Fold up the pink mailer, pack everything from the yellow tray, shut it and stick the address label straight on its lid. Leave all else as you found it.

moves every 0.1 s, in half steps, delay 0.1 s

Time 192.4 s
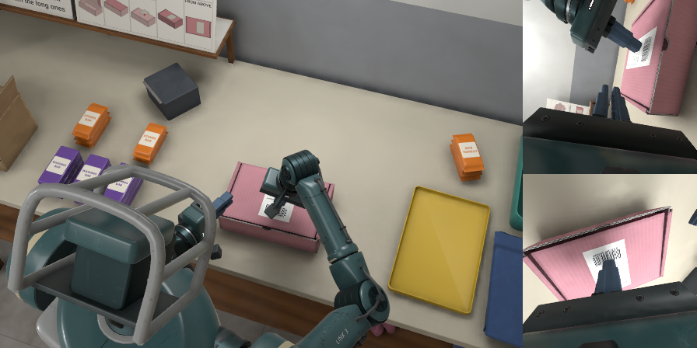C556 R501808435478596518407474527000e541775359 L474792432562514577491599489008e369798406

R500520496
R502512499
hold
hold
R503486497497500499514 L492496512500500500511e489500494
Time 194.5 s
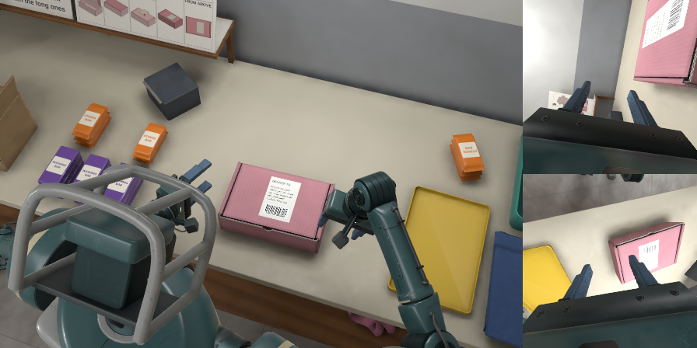C556 R533784406478596518407474527066e567763332 L462786445562514577491599489066e355791402

hold
hold
hold
hold
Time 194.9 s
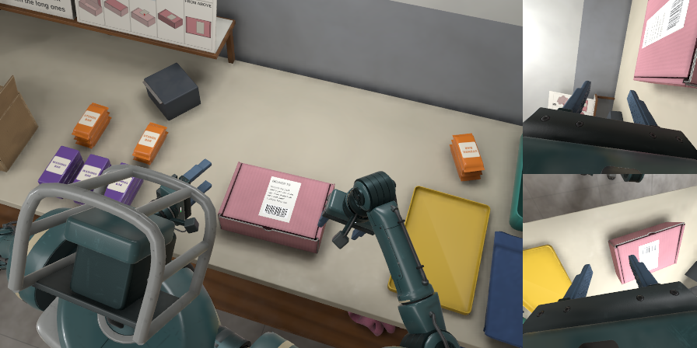C556 R533784406478596517407474527066e567763332 L462786445562514577491599489066e355791402

hold
hold
hold
hold
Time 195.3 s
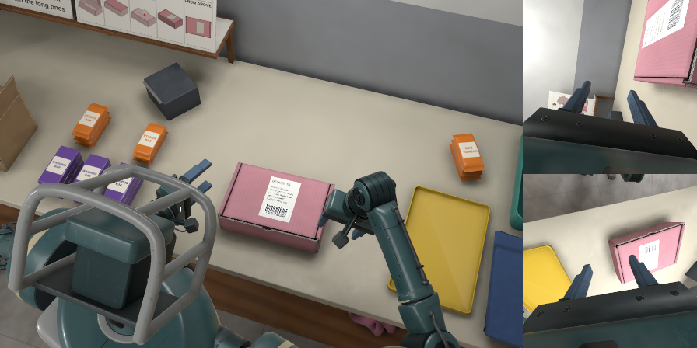C556 R533784406478596517407474527066e567763332 L462786445562514577491599489066e355791402

done
